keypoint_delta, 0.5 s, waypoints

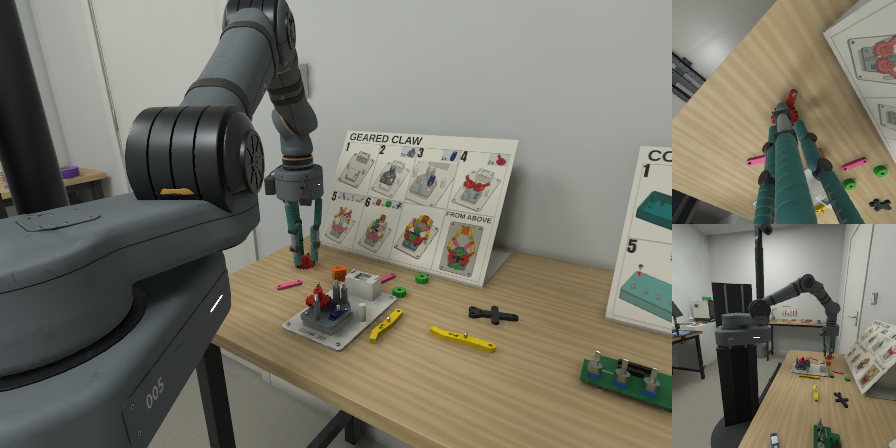R -85 373 842, 0 100 1, 57 0 82, 30. Base. Camera 399, -1 34 94, 100 4 0

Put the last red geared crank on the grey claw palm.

R499504501519500523485500473 B500500500
